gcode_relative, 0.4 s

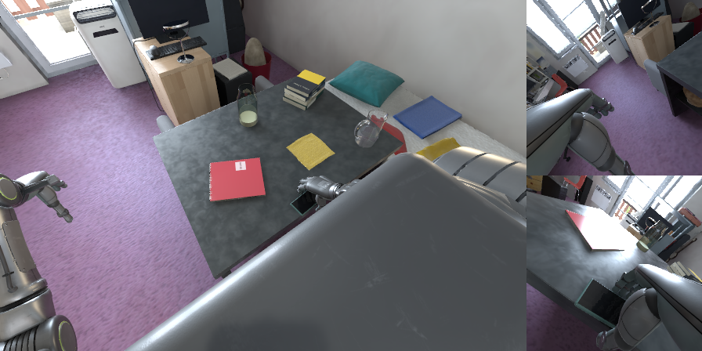R 358 -453 774, 8 0 -100, 100 6 8, 83, tips 18 7 148, 25 107 149, 5 108 149, -15 108 145, -33 109 129. L 728 265 983, 0 0 -100, -100 0 0, 114, tips 18 13 147, 25 -124 148, 5 -124 149, -15 -125 145, -33 -123 122. Camera 112 -42 1593, 46 -33 -82, -58 -81 0

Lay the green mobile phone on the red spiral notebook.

T1 G91 G1 X-0.1 Y0.0 Z0.0 A0.0 B0.0 C0.0 S80.9
T1 M100 (thumb) -0.1 3.3 0.0
T1 M100 (index) 0.1 -3.5 0.0
T1 M100 (middle) -0.1 -4.5 -0.4
T1 M100 (ring) 0.0 -4.2 0.0
T1 M100 (little) 0.1 -6.1 1.1
T2 G91 G1 X0.0 Y-0.1 Z0.0
